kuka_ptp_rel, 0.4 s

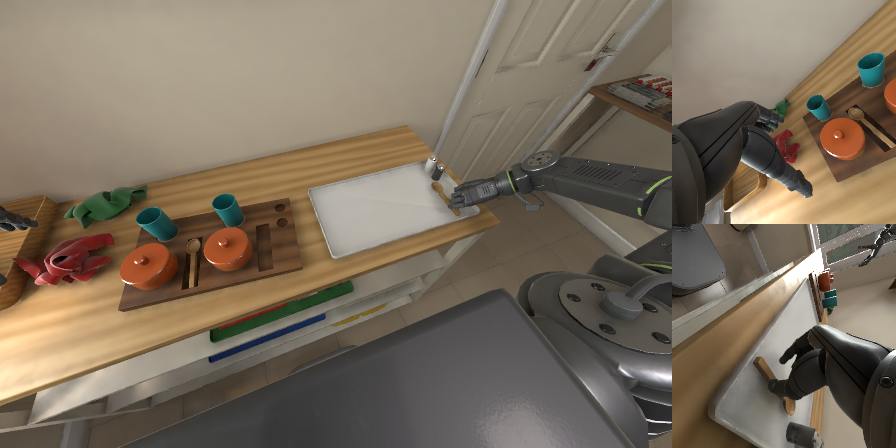R joints 67 93 -97 82 149 -56 -141, 397 -505 893, 47 -1 -88, 2 100 0, 15, tips 12 20 104, 13 59 105, 5 36 63, -8 34 55, -18 33 49. L joints 1 83 21 126 76 -81 33, 432 369 1111, 0 0 -100, -100 0 0, 81, tips 13 10 103, 18 -89 104, 3 -90 105, -11 -90 102, -24 -88 86. Torso joints 744. Base. Head -20 55. Camera 119 -25 1403, 54 -20 -82, -34 -94 0

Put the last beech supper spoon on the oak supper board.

R: PTP_REL {A1 -0.69, A2 -1.23, A3 -0.63, A4 -1.37, A5 1.26, A6 0.47, A7 -1.80}
L: PTP_REL {A1 -0.01, A2 -0.08, A3 0.07, A4 0.02, A5 -0.02, A6 -0.08, A7 -0.03}
